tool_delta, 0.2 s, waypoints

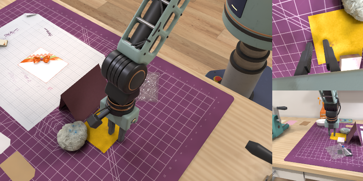R -58 681 368, -13 98 -16, -79 0 62, 23. Camera 681, 0 79 61, 100 0 0

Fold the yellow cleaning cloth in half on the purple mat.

R500502502500500500501
